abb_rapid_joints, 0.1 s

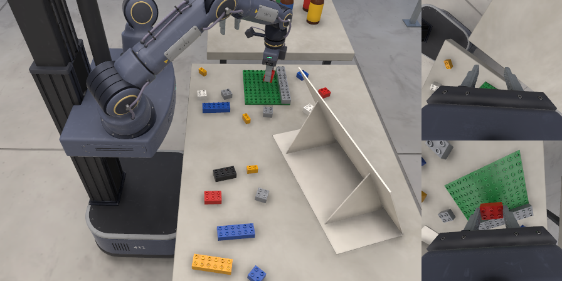R joints -37 70 -3 62 -15 61 61, 508 133 65, 0 0 -100, 28 96 0, 46. L joints 17 14 -1 117 -27 45 -55, 366 336 122, 0 0 -100, 82 57 0, 55. Torso joints 454. Base. Camera 328 -894 851, -2 67 -75, 100 3 0
T_ROB_R: MoveAbsJ [-37.2,69.8,-3.0,62.0,-15.0,61.0,60.9], vmax, fine, tool0;
T_ROB_R: g_MoveTo 46.4;
T_ROB_L: MoveAbsJ [16.9,14.4,-1.0,116.8,-26.7,45.5,-54.8], vmax, fine, tool0;
T_ROB_L: g_MoveTo 55.4;
Set_torso [454.2];
Set_base [0.0,0.0,0.0];

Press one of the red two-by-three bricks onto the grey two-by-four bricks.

T_ROB_R: MoveAbsJ [-38.3,77.0,-0.8,48.6,-16.3,67.5,53.2], vmax, fine, tool0;
T_ROB_R: g_MoveTo 36.4;
Set_base [0.1,0.0,0.0];
